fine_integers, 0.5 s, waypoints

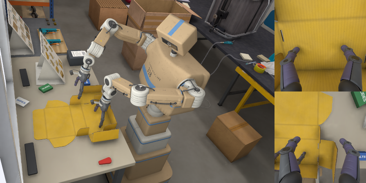R 519 -178 917, 25 2 -97, -8 -100 -4, 115, tips 0 -66 147, 0 65 147. L 427 -12 817, 21 -2 -98, -8 -100 0, 121, tips 0 68 146, 0 -69 146. Base. Camera 862 961 1942, -44 -64 -62, -89 41 21
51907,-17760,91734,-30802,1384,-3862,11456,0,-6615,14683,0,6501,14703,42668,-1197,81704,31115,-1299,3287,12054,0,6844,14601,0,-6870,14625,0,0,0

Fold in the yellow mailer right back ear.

54107,-17522,88783,-31188,1274,-4360,8209,0,-5292,14642,0,4333,14660,42592,-1131,80260,31127,-1307,3223,10584,0,6742,14693,0,-6125,14906,-3,7,1
